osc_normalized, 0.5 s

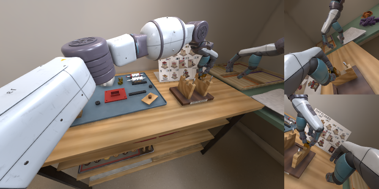R 705 -590 166, 10 4 -99, 99 10 10, 47, tips 21 25 153, 30 91 154, 6 92 154. L 753 -432 149, 3 -10 -99, -24 97 -10, 1, tips 22 -43 153, 25 -73 155, 9 -56 79. Camera 262 -9 404, 78 -8 -62, -11 -99 0

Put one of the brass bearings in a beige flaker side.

[0.000, 0.000, 0.000, 0.000, 0.000, 0.000, 0.22, 0.000, 0.000, 0.000, 0.000, 0.000, 0.000, 0.000, 0.000, 0.000, 0.001, -0.001, -0.034, 0.000, 0.000, 0.000, 1.00, 0.000, 0.000, 0.000, 0.000, 0.000, 0.000, 0.000, 0.000, 0.000]
